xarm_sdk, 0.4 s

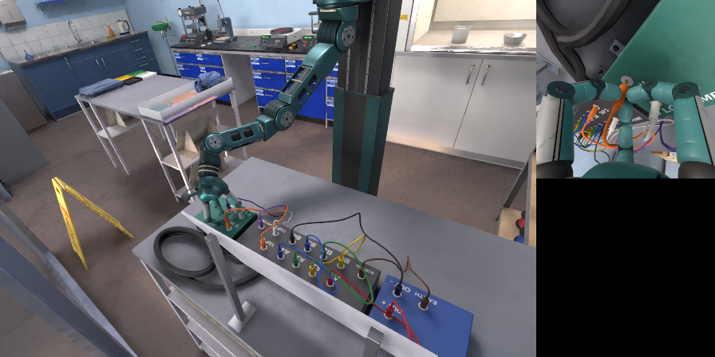R 696 65 900, 3 41 -91, -95 -27 -16, 10, tips 0 -15 137, 10 6 135, -12 7 137. Base. Camera 939 643 1503, -47 -64 -60, -74 66 -12
arm.set_servo_cartesian([696.5, 65.0, 899.7, -170.1, 22.4, -70.1])
arm.set_gripper_position(59)
arm.move_thumb(0.0, -15.0, 136.7)
arm.move_index(9.6, 5.5, 135.1)
arm.move_middle(-12.4, 7.2, 136.9)
base.move(0.0, 0.0, 0.0)

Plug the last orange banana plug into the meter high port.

arm.set_servo_cartesian([696.6, 65.1, 898.8, -170.1, 22.4, -70.1])
arm.set_gripper_position(74)
arm.move_thumb(0.0, -17.1, 136.8)
arm.move_index(10.6, 6.5, 135.1)
arm.move_middle(-13.5, 8.2, 137.1)
